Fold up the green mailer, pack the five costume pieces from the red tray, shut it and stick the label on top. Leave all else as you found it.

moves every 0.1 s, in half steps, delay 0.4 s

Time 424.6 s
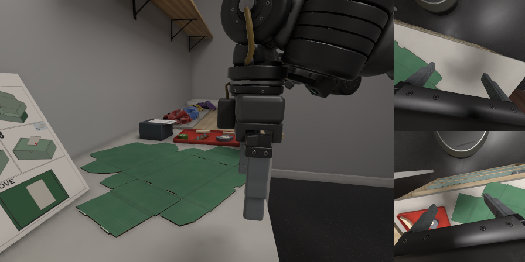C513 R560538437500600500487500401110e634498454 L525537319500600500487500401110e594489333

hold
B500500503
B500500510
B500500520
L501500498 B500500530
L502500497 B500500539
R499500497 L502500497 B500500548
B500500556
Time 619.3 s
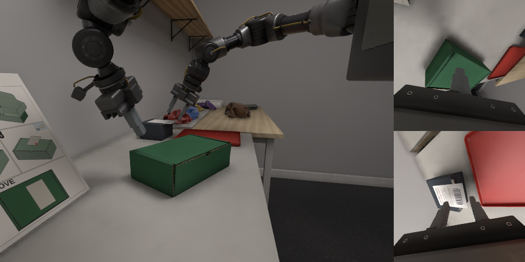C513 R479538488452587514583550475047e567449489 L471533384532588535517458589000e502456325

R496472502
R502466501
R503476499
R500488500
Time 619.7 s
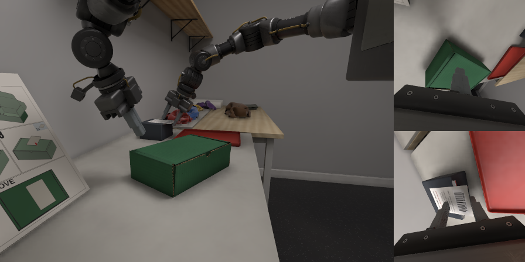C513 R473545489453587514583549475047e561455484 L471533384532588535517458589000e502456325

hold
hold
R501500498500500500460
R501500498500500500460
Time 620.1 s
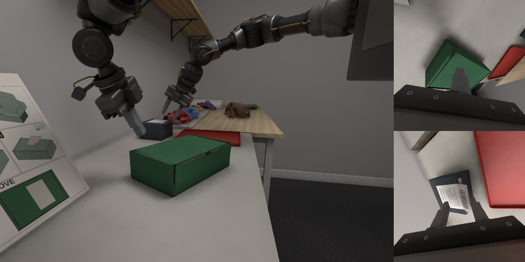C513 R473539489452587515583550475047e562452485 L471533384532588535517458589000e502456325

R500500500500500500460
R497502501502500501470
hold
R497502501500500500500
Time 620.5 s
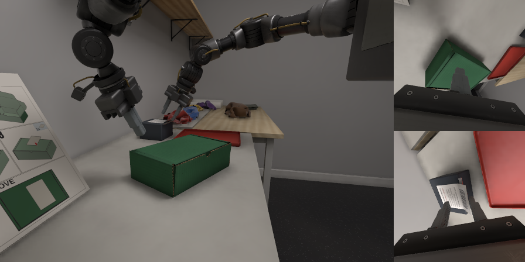C513 R473539489453587514583549475037e562452485 L471533384532588535517458589000e502456325

R489484503
R480458502
R472434505e487458486
R470426504e480460482
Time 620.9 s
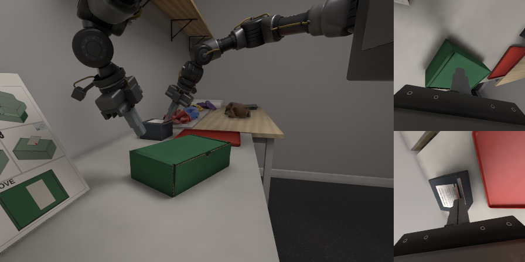C513 R474539489453587515583549475000e562452485 L472533384532588535517458589000e502456325

R473426494e485460482
R481428477500504500500
R495446453500508500500
R513474422500510500500
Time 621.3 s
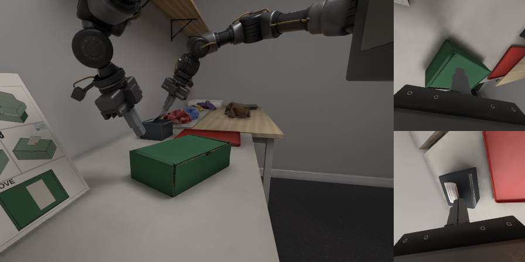C513 R469530490452587515583550475000e560447483 L471533384532588535517458589000e502456325

R528496403500510500500
R534502397500512500500e487486486
R533500394500512500500e479484476
R532502392501512498500e469488466
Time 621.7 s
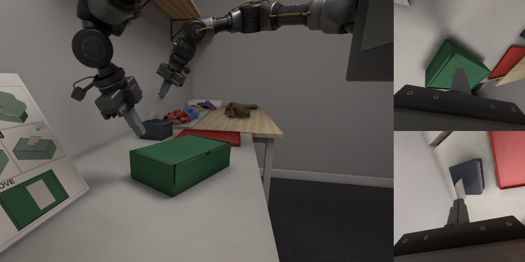C513 R466517483453587516582550472000e558439480 L471533384532588535517458589000e502456324

R531504393499512497500e462488457
R532502392498512499500e459488451
R534502393500512500500e455488442
R533506394501512498500e451480428
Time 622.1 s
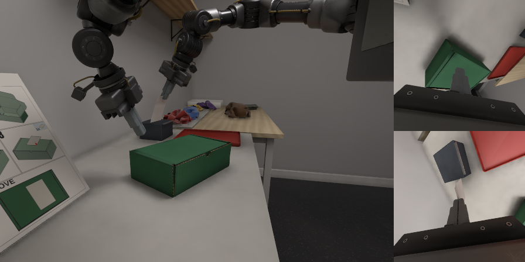C513 R473517461454586520579551465000e555436477 L471533384532588535517458589000e502456325

R531504393501512498500e450466414
R533500390500512500500e451454396
R535496391500512500500e459448386
R534494393499512497500e466454383
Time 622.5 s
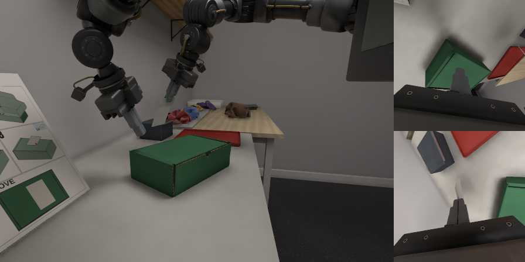C513 R480517439456586524576550458000e547434467 L471533384532588535517458589000e502456325

R532494392499512497500e471462377
R530498392500512500500e479470377
R522500418500510500500e488484405
R511500458
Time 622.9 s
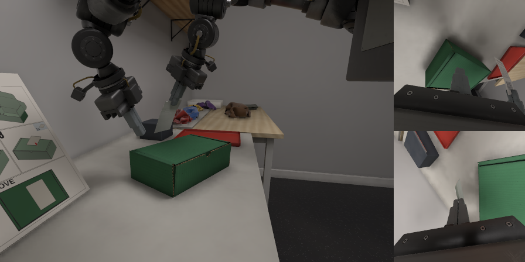C513 R488517416458586528572551452000e537425446 L471533384532588535517458589000e502456325

hold
hold
hold
hold
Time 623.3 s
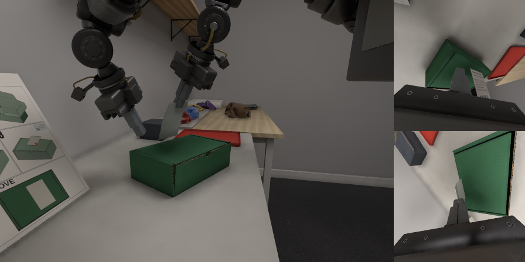C513 R493517397460586531568550447000e533419422 L471533384532588535517458589000e502456325

R507516500 L511504504
R515534502 L525508517
R521540496 L538510534
R523534488 L546508545
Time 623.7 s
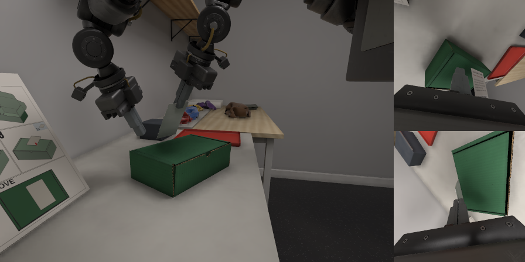C513 R493517397461587531568550446000e533419421 L471533384532588535517458589000e502456324

R526530483 L549510547
R524526482 L548512544
R522530482 L542518536
R519536483 L531522527
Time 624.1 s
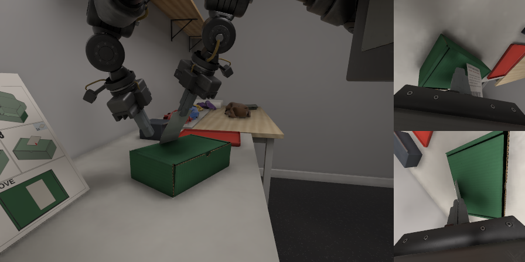C513 R496523396461587531568550447000e531423420 L477535389532588535517458589000e501457324

R515538486 L519526515
R513538489e493526480 L513526510
R508534493 L505524503
R505526499500500500536 L502522501
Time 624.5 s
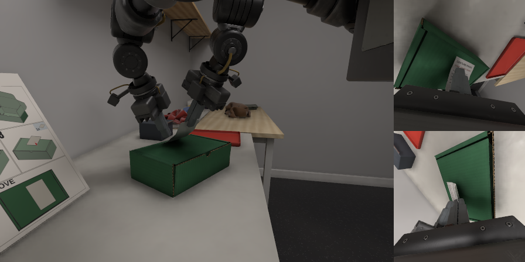C513 R501530393461587531568550447000e529428416 L487538397532588535517458589000e503460326

R503514499
L500512500
hold
hold
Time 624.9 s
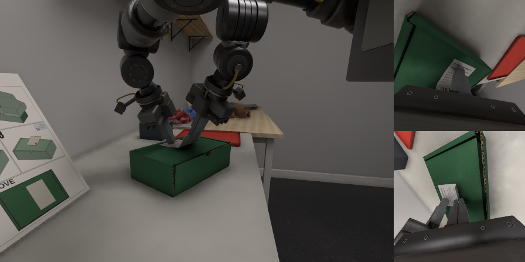C513 R503537391461586531568550447000e528434412 L489543399532588535517458589000e504464327

hold
hold
hold
hold
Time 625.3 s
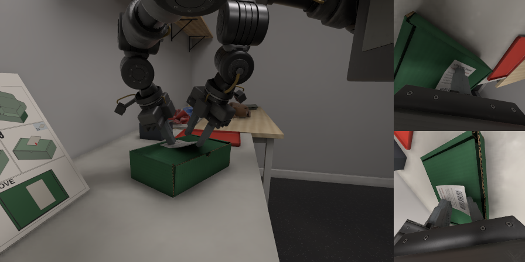C513 R504538391461587531568550447036e528436411 L489543399532588535517458589000e504464328

hold
R497502505
hold
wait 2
R513498489
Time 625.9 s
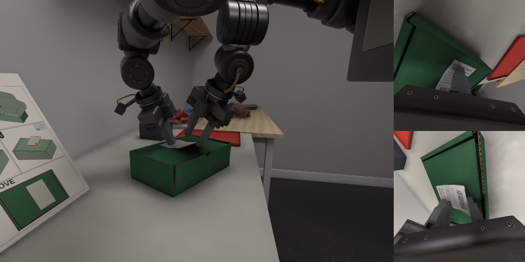C513 R504538391461587531568550447036e528436412 L489543399532588535517458589000e504464327

R528496479
R537494475
R540488479e504484465 L500508500
R546470492e512448468 L500496500
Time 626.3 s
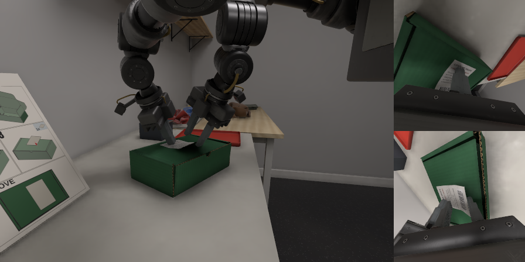C513 R504538391461587531568550447036e528436412 L489543399532588535517458589000e504464327

R553452508500500500524e518430476 L506482494
R558446527e519434495 L528482479
R563452539e516444512 L548490465
R564464553e520444505 L538512471
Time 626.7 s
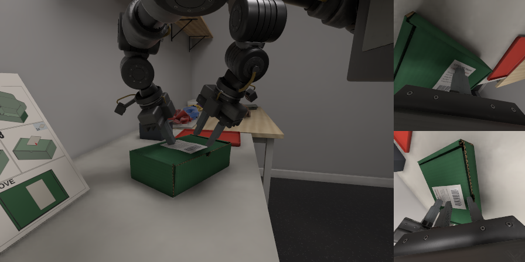C513 R511537387461586531568550447036e528434406 L489543399532588535517458589000e504464328

R559474562e519452507 L517526487
R550482557e512468511 L506524497
R538490543499500497500e517466491
R523494527e533444447
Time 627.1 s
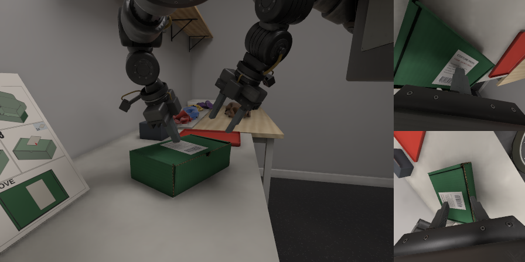C513 R523527391460586531568550447057e532421404 L494541396531588535517459589000e500465318

R509496512e530454448
Re515480478
hold
hold
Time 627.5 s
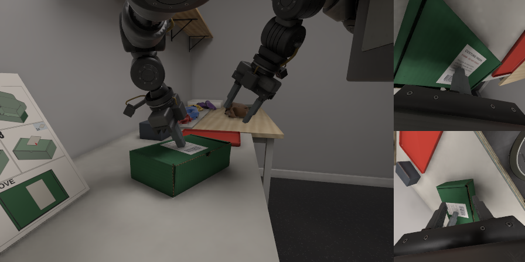C513 R533522402460587530568550447060e535413404 L496543394531588535517458589000e499467315

L502496501
L507484495497500498500
L528486479
L546498464
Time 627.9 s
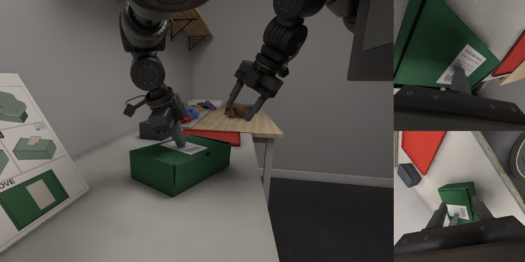C513 R535522404461587531568550447060e539407397 L496543394531588535517458589000e499467315

L539514469
L518524485500500500500
L504520498
L502512501
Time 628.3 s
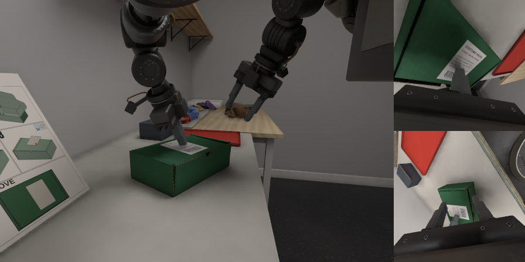C513 R535522404461587531568550447060e539407398 L499541392532588534517460590000e498466312

hold
hold
hold
L493476492500500500540
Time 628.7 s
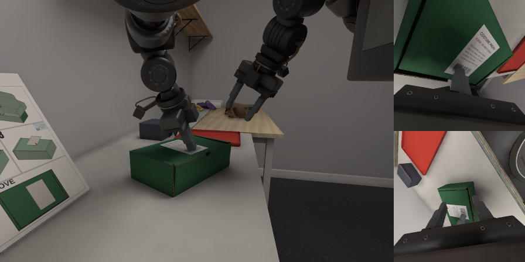C513 R535522404461587531568550447060e539407398 L504544388532588534517459590000e497470307

L483444481498500499540
L465434461500500500540
L455450442500500500536
L449460432
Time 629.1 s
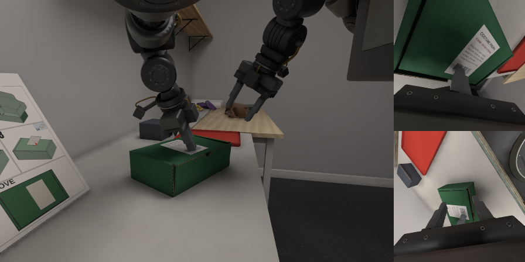C513 R535522404461587531568550447060e539407398 L504544388532588534517459590000e497470306

L448466431e493462445
L448468433e491452451
L453466441
L472476461
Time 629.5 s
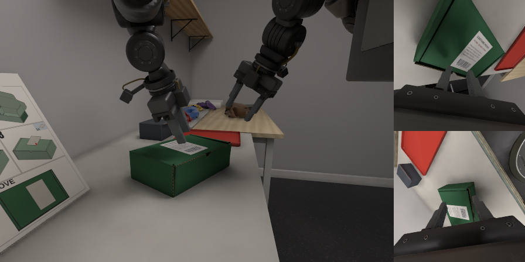C513 R535522404461587531568550447060e539407398 L497533380531589534517459590043e495463299

hold
L498500499
hold
hold
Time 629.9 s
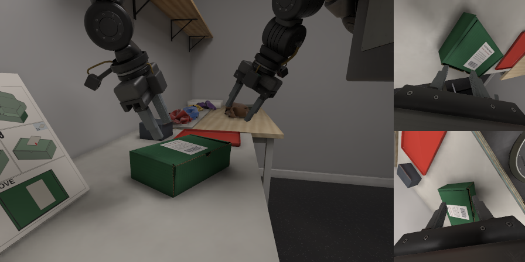C513 R535522404461587531568550447060e539407398 L487526366532588534517459590050e493454288

hold
hold
hold
hold
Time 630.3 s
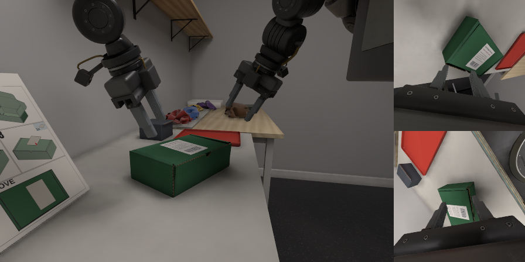C513 R535522404461587531568550447060e539407398 L485525364532588534517459590050e493453287

hold
hold
hold
hold
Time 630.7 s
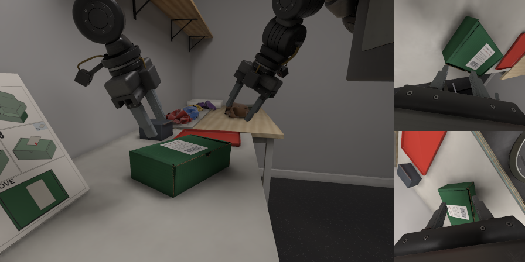C513 R535522404461587531568550447060e539407398 L485525364532588534517459590050e493453287

hold
hold
hold
hold
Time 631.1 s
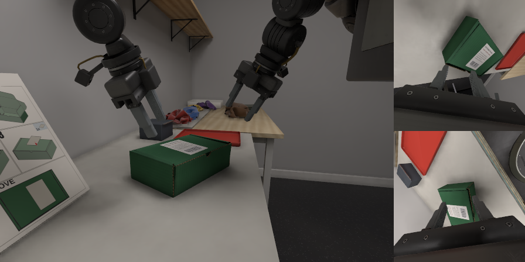C513 R535522404461587531568550447060e539407398 L485525364532588534517459590050e493453287

hold
